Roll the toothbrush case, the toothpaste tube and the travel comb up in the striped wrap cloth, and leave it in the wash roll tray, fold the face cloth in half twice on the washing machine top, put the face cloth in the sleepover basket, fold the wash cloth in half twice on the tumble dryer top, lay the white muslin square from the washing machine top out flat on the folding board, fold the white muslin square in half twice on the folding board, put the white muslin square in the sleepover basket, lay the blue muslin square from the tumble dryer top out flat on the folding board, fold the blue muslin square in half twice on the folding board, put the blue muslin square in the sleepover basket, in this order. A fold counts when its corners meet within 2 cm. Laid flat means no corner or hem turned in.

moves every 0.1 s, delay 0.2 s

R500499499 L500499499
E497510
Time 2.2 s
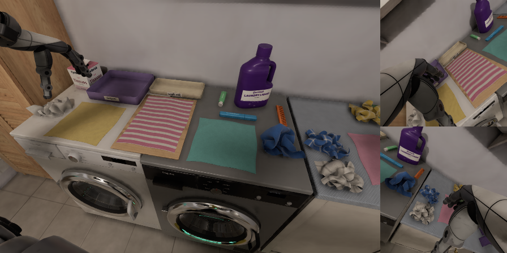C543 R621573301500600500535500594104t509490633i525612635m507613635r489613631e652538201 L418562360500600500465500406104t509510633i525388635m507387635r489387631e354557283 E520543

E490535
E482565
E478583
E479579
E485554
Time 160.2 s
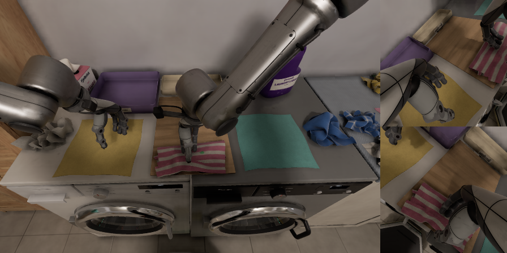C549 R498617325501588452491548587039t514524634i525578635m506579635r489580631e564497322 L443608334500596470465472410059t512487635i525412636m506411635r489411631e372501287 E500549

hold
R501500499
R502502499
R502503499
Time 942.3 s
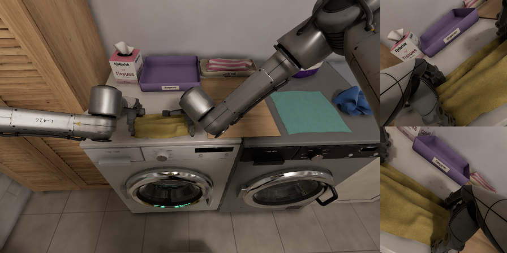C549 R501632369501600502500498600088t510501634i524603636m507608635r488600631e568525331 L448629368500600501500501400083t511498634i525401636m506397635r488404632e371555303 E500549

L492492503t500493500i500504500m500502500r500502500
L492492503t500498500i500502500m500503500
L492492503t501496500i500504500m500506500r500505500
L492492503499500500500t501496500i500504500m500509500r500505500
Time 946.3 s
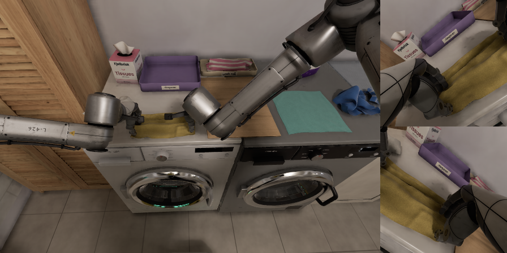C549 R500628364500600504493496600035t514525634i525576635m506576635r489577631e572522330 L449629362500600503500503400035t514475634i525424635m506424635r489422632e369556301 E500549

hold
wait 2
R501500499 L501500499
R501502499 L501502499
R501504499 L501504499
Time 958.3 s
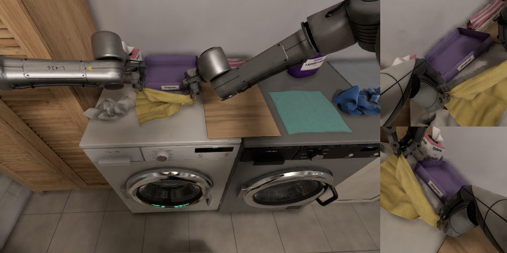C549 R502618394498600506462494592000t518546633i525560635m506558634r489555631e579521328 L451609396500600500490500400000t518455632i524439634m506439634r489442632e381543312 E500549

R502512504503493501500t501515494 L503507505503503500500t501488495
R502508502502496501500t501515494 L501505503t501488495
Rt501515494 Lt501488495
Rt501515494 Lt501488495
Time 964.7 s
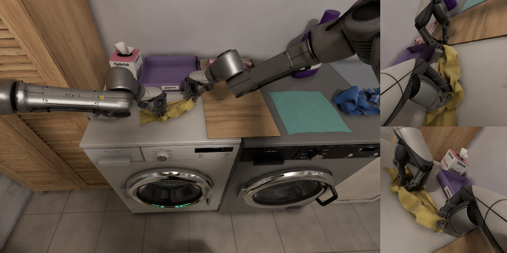C549 R503623397492599506425490565000t518545633i525560635m506558634r489554631e583528329 L468632383500600500435500424000t518454632i526440635m507440634r489444631e382555314 E500549

R504500500t500504499 Lt501486494
R505500501t500505499r500499500 Lt501486494
R505499501t500505499 Lt501486494
R505499501t500505499 Lt501486494
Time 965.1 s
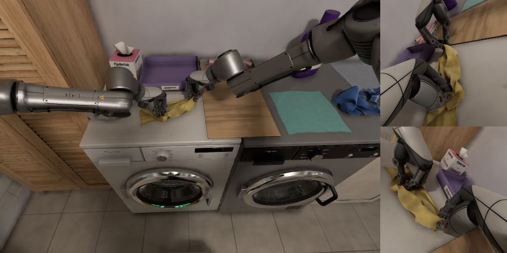C549 R504623397492599507425490565000t517544634i524559635m506558635r489554631e583528329 L468632383500600500435500424000t518454632i526440635m507440634r489444631e382555314 E500549

R505499501t500505498 Lt501486494
R505499501t500505498i500496499r500499500 Lt501486495
R505499501t500504498 Lt501486495
R505499501 Lt501486494
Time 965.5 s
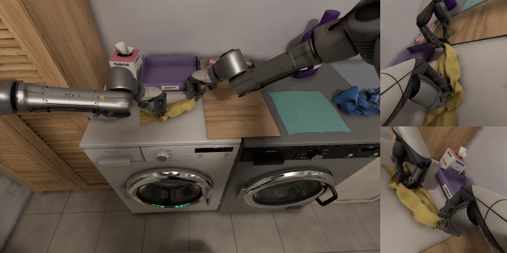C549 R506623398492599506425490565000t517544634i524559635m506558635r489554631e584528329 L468632383500600500435500424000t518454632i526440635m507440634r489444631e382555314 E500549

R505500501 Lt501486494
R505500501t500505499 Lt501486494
R505500501t500505499 Lt501486494
R505499500t500505499 Lt501486494
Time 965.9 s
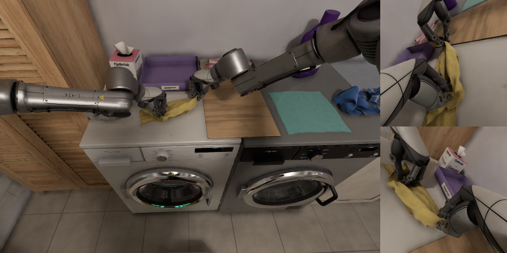C549 R508623399492599507425490565000t517543634i525558635m506557634r489553631e584528329 L468632383500600500435500424000t518454632i526440635m507440634r489444631e382555314 E500549

R505499500 Lt501486494
R504499500 Lt501486494
Lt501486494
Lt501486494
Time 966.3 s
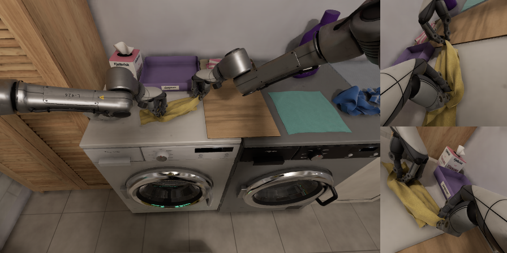C549 R510623400492599506425490565000t517544634i525558636m506558635r489553631e585528328 L468632383500600500435500424000t518454632i526440635m507440634r489444631e382555314 E500549

Lt501486495
Lt501486495
Lt501486494
Lt501486494
Lt501486494
Lt501486494
Rt501511496i498493497m500497499 Lt501486494
Rt502517493i498490496m500495498 Lt501486494
Rt502519492i498489495 Lt501486494
Rt502518493 Lt501486494
Rt502518493 Lt501486494
Rt502518493 Lt501486494
Rt502518493 Lt501486495
Rt502518493 Lt501486495
R498496498501503500500t502518493 L498498499499497501500t501486494
R495492496501507500500t502518493 L496491501499494501500t501486494
R494488494500510500500t502518493 L495483502500493500500t501486494i497510496
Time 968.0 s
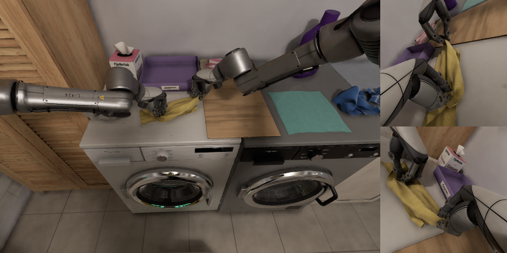C549 R510623400492599506425490565000t518545634i525559635m506557635r489553631e585527328 L468632383500600500435500424000t518454632i526440635m507440634r489444631e382555314 E500549

R494486494500510500500t502518493 L495479501500493500500t501486494
R494485495499510499500t502518493e488484500 L493479502500492500500t501486494
R494485497499510499500t502518493e485482500 L492481503500492500500t501486495
R494485498499509499500t502518493 L491482505500492501500t501486495
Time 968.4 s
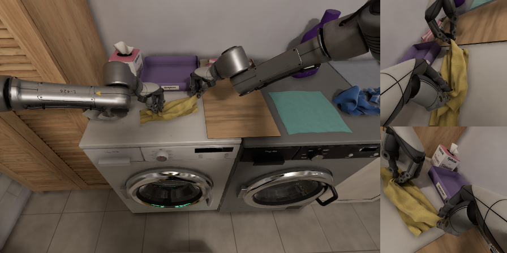C549 R508619398493599508434489574000t518545634i525559635m506557635r489553631e587525327 L466626383500600499443499418000t518454632i525440635m507440634r489444631e381552312 E500549

R496485498499509499500t502518493m500494498 L491482505500492501500t501486494
R497484498499510499500t502518493 L492482505500492500500t501486494m499505498
R496484498499510499500t502518493i497488496 L492483504500493500500t501486494
R495485497499510499500t502518492r500499500 L491483504500493500500t501486494
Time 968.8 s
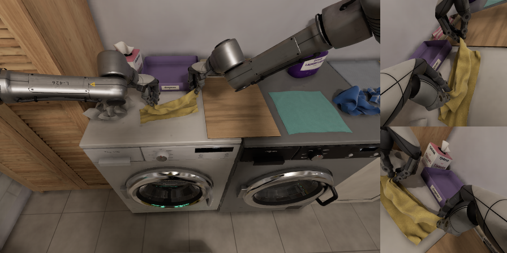C549 R506613397495600507445492583000t518545634i526559635m506558635r489553631e582517327 L462618385500600499453499412000t518453633i525439635m507440635r489444631e380548311 E500549

R495485497499510499500t502518492 L491482505500492500500t501486494
R497483499499509499500t502519492i498488495 L491482505500492501500t501486494m500505498
R498483499499509499500t502519492e488488498 L492482504500492501500t501486494e502488500
R499483498499508499500t502519492e490490498 L493481504500493500500t501486494
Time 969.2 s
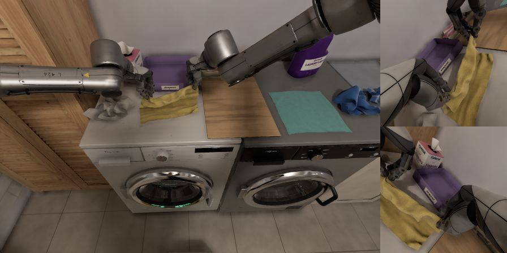C549 R504607397497600506458493590000t518544634i525558636m506557635r489552631e577510325 L458612388500600499463499407000t518453632i525439635m506440634r489444631e378545311 E500549

R500482498499507499500t502519492e489488497 L495481504500494500500t501486494
R499481499498507499500t502519492 L496480504500494501500t501486494
R499481499499508499500t502519492 L497480503500494501500t501486494
R499482499499508500500t502519492 L497480504500494500500t501486494
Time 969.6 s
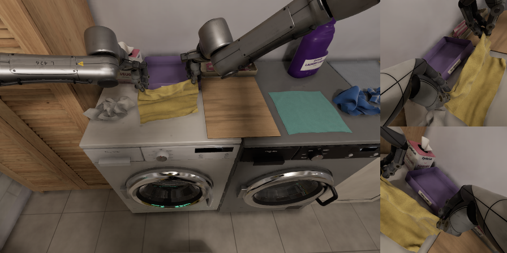C549 R503600397499600504468495595000t518544634i526557635m506557635r489552631e574504324 L455604390500600499473499404000t518453632i525439635m506440635r489444631e378540310 E500549

R500482499499507500500t502519492 L497479504500494500500t501486494
R500482499499507499500t502519492 L498480504500494500500t501486494
R500482498499508499500t502519492 L498480504500494501500t501486494
R500482498499507499500t502519492e486488495 L497480504500493501500t501486494
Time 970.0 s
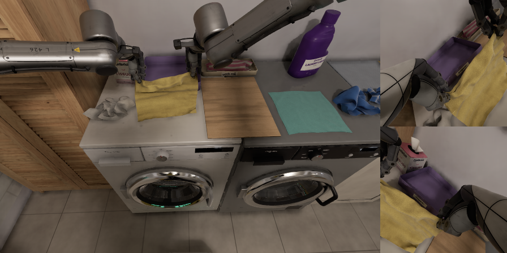C549 R502592397499600502479498598000t518544634i526557635m506557635r489552631e570498321 L453596392501600498482499402000t518453632i525439635m506440635r489444631e379536310 E500549

R501481499499506500500t502519492e488489495 L497479504501494500500t501486494
R501481500500505500500t502519492 L498479503501495500500t501486494
R501481500500504500500t502519492 L499480503500496500500t501486494
R501482499500503499500t502519492 L500479503t501486494
